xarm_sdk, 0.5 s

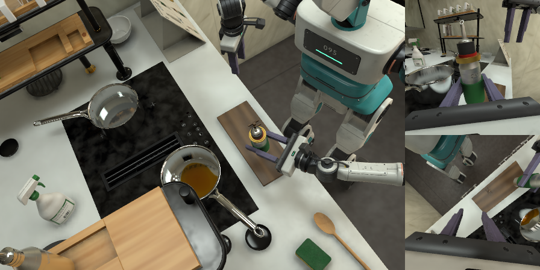R 340 -226 257, 0 0 -100, 92 40 0, 56. L 492 -35 149, 17 -97 -17, -97 -19 15, 55. Base. Camera 885 374 1281, -23 -43 -87, -68 71 -17
right.set_servo_cartesian([339.6, -226.3, 257.1, -179.8, -0.2, 113.3])
right.set_gripper_position(372)
left.set_servo_cartesian([492.1, -34.8, 149.3, 140.1, -76.9, -39.5])
left.set_gripper_position(363)
base.move(0.0, 0.0, 0.0)

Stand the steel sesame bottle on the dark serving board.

right.set_servo_cartesian([339.5, -226.2, 257.2, -179.8, -0.1, 113.3])
left.set_servo_cartesian([480.4, -6.3, 87.8, 179.0, -79.9, -80.0])
left.set_gripper_position(298)
base.move(-0.3, 0.0, 0.0)
